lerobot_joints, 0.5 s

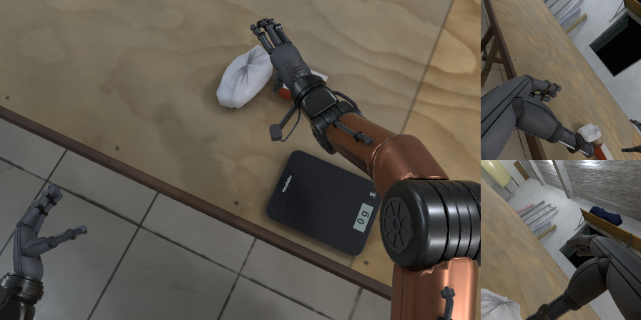R joints 10 52 -11 86 -36 -43 15, 710 -256 212, 67 15 -73, 73 8 68, 81, tips 13 -24 96, 18 102 96, 3 103 97, -11 103 94. L joints 13 35 -10 125 -55 -62 106, 527 153 266, 39 -92 -1, -89 -37 27, 81, tips 13 10 103, 18 -89 104, 3 -89 105, -11 -90 102. Torso joints 279. Camera 278 -52 978, 31 -11 -94, -34 -94 0
{"right_j1.pos": 9.9, "right_j2.pos": 51.9, "right_j3.pos": -11.0, "right_j4.pos": 86.0, "right_j5.pos": -36.1, "right_j6.pos": -43.3, "right_j7.pos": 14.9, "right_grip.pos": 100, "right_thumb_x.pos": 12.7, "right_thumb_y.pos": -23.8, "right_thumb_z.pos": 95.7, "right_index_x.pos": 17.6, "right_index_y.pos": 102.2, "right_index_z.pos": 96.0, "right_middle_x.pos": 3.5, "right_middle_y.pos": 103.0, "right_middle_z.pos": 96.8, "right_ring_x.pos": -10.5, "right_ring_y.pos": 103.3, "right_ring_z.pos": 94.0, "left_j1.pos": 12.7, "left_j2.pos": 35.0, "left_j3.pos": -9.9, "left_j4.pos": 124.6, "left_j5.pos": -55.3, "left_j6.pos": -61.7, "left_j7.pos": 105.5, "left_grip.pos": 100, "left_thumb_x.pos": 12.6, "left_thumb_y.pos": 10.3, "left_thumb_z.pos": 103.3, "left_index_x.pos": 17.8, "left_index_y.pos": -89.0, "left_index_z.pos": 104.3, "left_middle_x.pos": 3.3, "left_middle_y.pos": -89.5, "left_middle_z.pos": 105.3, "left_ring_x.pos": -10.6, "left_ring_y.pos": -90.1, "left_ring_z.pos": 102.1, "t1.pos": 279.2}

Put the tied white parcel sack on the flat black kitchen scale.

{"right_j1.pos": 7.3, "right_j2.pos": 62.5, "right_j3.pos": -14.3, "right_j4.pos": 70.5, "right_j5.pos": -46.4, "right_j6.pos": -33.3, "right_j7.pos": 11.5, "right_grip.pos": 100, "right_thumb_x.pos": 13.0, "right_thumb_y.pos": -23.8, "right_thumb_z.pos": 95.8, "right_index_x.pos": 17.6, "right_index_y.pos": 101.4, "right_index_z.pos": 96.8, "right_middle_x.pos": 3.5, "right_middle_y.pos": 103.1, "right_middle_z.pos": 96.7, "right_ring_x.pos": -10.6, "right_ring_y.pos": 103.3, "right_ring_z.pos": 93.5, "left_j1.pos": 12.7, "left_j2.pos": 35.0, "left_j3.pos": -9.9, "left_j4.pos": 124.6, "left_j5.pos": -55.3, "left_j6.pos": -61.8, "left_j7.pos": 105.5, "left_grip.pos": 100, "left_thumb_x.pos": 12.6, "left_thumb_y.pos": 10.3, "left_thumb_z.pos": 103.3, "left_index_x.pos": 17.8, "left_index_y.pos": -89.0, "left_index_z.pos": 104.3, "left_middle_x.pos": 3.3, "left_middle_y.pos": -89.5, "left_middle_z.pos": 105.3, "left_ring_x.pos": -10.6, "left_ring_y.pos": -90.1, "left_ring_z.pos": 102.1, "t1.pos": 279.2}
